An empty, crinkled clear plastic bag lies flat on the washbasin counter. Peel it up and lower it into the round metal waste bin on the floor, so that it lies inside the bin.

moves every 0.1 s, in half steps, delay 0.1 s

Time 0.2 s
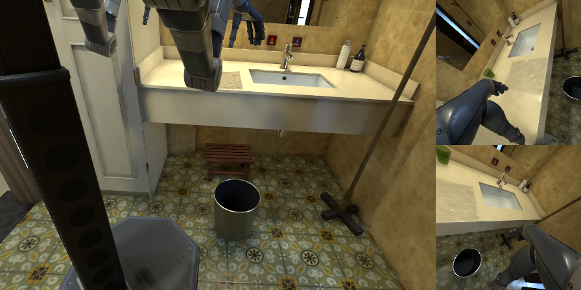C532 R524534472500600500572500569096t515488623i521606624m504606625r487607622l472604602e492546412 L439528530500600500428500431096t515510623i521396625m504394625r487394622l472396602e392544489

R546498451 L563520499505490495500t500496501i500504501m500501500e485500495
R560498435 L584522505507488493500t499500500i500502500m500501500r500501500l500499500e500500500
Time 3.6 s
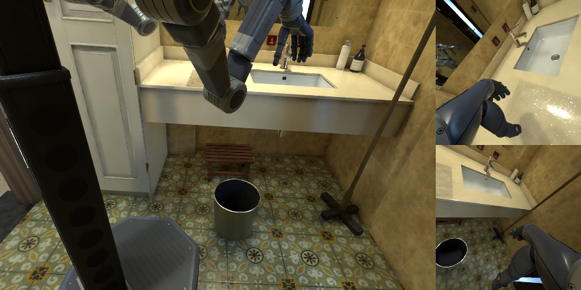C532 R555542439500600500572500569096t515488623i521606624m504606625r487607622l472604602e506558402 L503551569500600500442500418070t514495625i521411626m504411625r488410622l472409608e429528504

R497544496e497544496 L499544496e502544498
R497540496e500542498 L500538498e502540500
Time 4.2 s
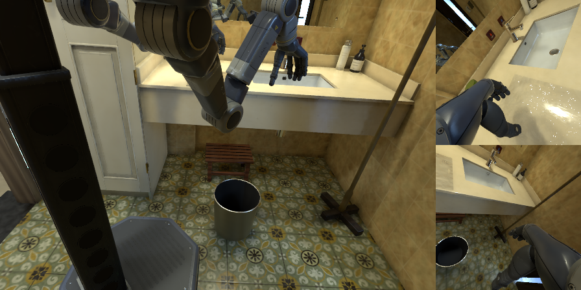C532 R555556439500600500572500569096t515488623i521606624m504606625r487607622l472604602e506572402 L503565569500600500442500418070t514495625i521411626m504411625r488410622l472409608e429541504

R500540498e500540500 L499540496e502540500
R499540496e500540500 L498538498e502540500
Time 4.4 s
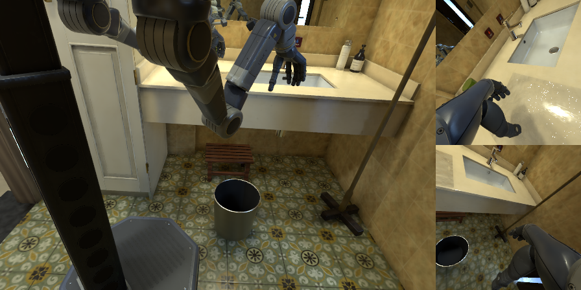C532 R555561439500600500572500569096t515488623i521606624m504606625r487607622l472604602e506577402 L503570569500600500442500418070t514495625i521411626m504411625r488410622l472409608e429546504

R499540496e500542500 L498538498e502540500
R500538498e502540502 L500538498e502540500
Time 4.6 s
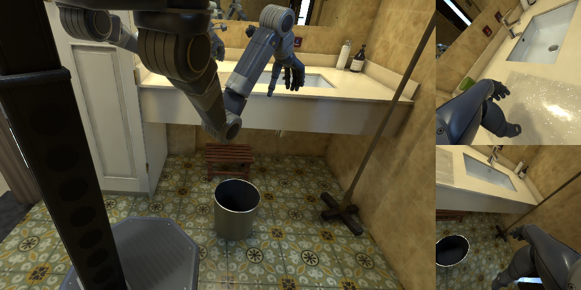C532 R555565439500600500572500569096t515488623i521606624m504606625r487607622l472604602e506582402 L503574569500600500442500418070t514495625i521411626m504411625r488410622l472409608e429551504

R500536498e503538504 L500536498e502538502
R500530498e505534507 L500528498e504534501
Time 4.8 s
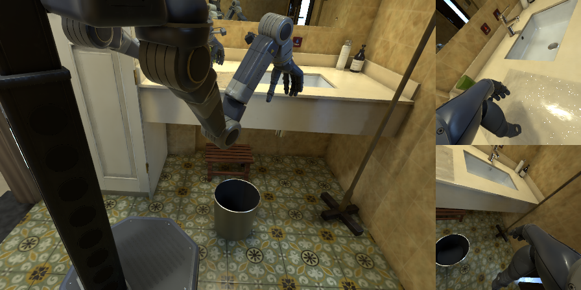C532 R555570439500600500572500569096t515488623i521606624m504606625r487607622l472604602e506586402 L503579569500600500442500418070t514495625i521411626m504411625r488410622l472409608e429555504

R500518498e505522505 L499516496e504524501
L499504496
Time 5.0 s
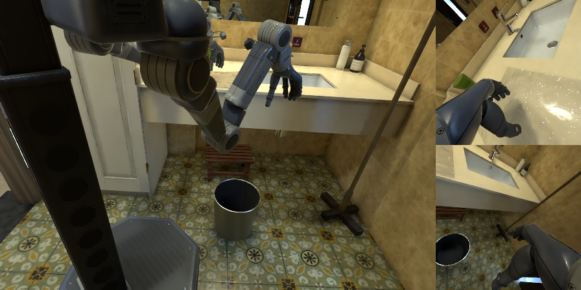C532 R555573439500600500572500569096t515488623i521606624m504606625r487607622l472604602e507589403 L503582569500600500442500418070t514495625i521411626m504411625r488410622l472409608e429558504

hold
hold
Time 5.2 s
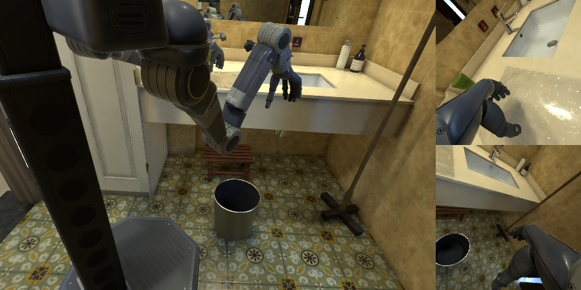C532 R555573439500600500572500569096t515488623i521606624m504606625r487607622l472604602e507588403 L503582569500600500442500418070t514495625i521411626m504411625r488410622l472409608e429558504

hold
L500514500
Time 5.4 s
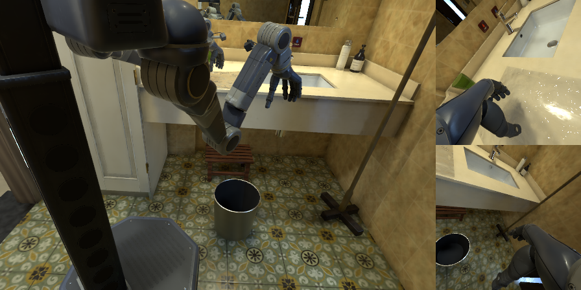C532 R555573439500600500572500569096t515488623i521606624m504606625r487607622l472604602e507589403 L503582569500600500442500418070t514495625i521411626m504411625r488410622l472409608e429558504

L500530500
L502542498
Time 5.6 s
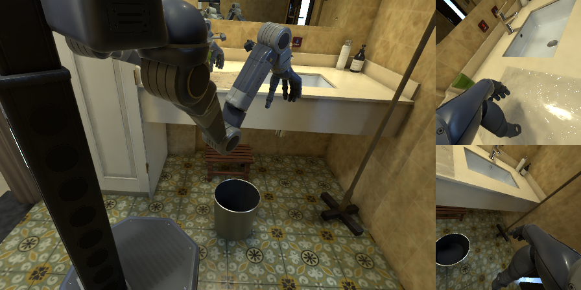C532 R555573439500600500572500569096t515488623i521606624m504606625r487607622l472604602e507589403 L503584569499600500442499418070t514495625i521411626m504411625r488410622l472409608e429559504

L502546498
L502538498
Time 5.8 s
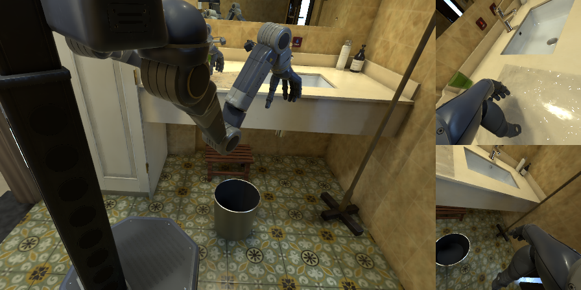C532 R555573439500600500572500569096t515488623i521606624m504606625r487607622l472604602e507589403 L503589569499600500442499418070t514495625i521411626m504411625r488410622l472409608e429562503

L500526498
L498512498
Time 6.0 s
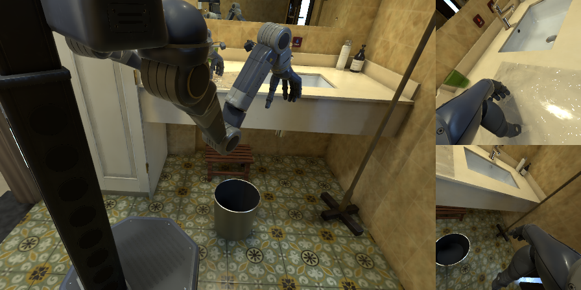C532 R555573439500600500572500569096t515488623i521606624m504606625r487607622l472604602e507589403 L503593569499600500442499418070t514495625i521411626m504411625r488410622l472409608e429563502

L498508498t501498500i500503500m500504501r500504500l500508501
L498510498t501490500i500510500m500512501r500512500l500516501
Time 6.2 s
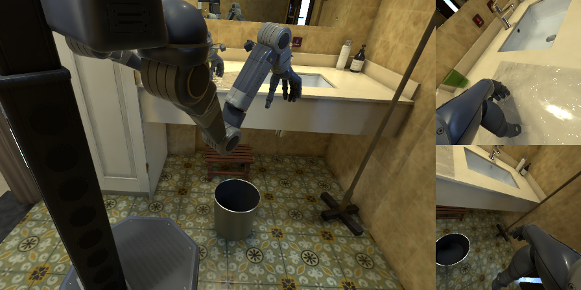C532 R555573439500600500572500569096t515488623i521606624m504606625r487607622l472604602e507589403 L503593569500600500442500418069t514495625i521411626m504411625r488410622l472409608e428563502

L496512499i500511500r500512500l500515501
Lt500490500i500511500m500508500r500512500l500513500
